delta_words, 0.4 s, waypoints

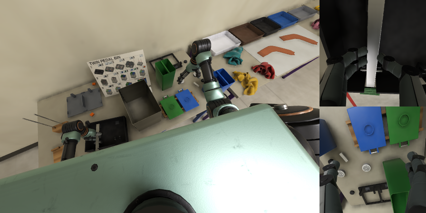R 202 589 480, 0 100 0, -96 0 -27, 126, tips 0 -75 146, 12 74 147, -12 74 147. L -451 789 119, 1 100 -6, 97 0 23, 16, tips 0 16 145, 12 -17 146, -12 -17 147. Base. Camera 831, 0 91 42, 100 0 0

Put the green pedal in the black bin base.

L down 6 tipaway 0 close 14t500478489i500517492m500519492 B500500500
